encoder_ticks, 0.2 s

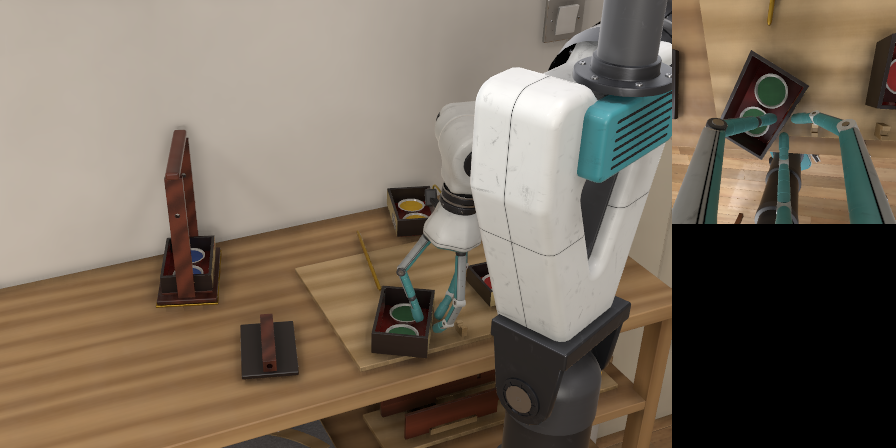R joints 22 62 -47 129 -127 82 20, 323 -195 43, 13 9 -99, -81 -57 -16, 25, tips 0 -19 200, 16 10 200, -16 9 200. Torso joints 502. Base. Camera -394 725 878, 61 -61 -50, -71 -70 -1
2299,2756,1509,3515,602,2978,2280,25,0,-19,200,16,10,200,-16,9,200,502,0,0,2048

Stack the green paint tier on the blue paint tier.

2298,2755,1507,3513,599,2975,2279,25,0,-19,200,16,10,200,-17,9,200,502,0,0,2048
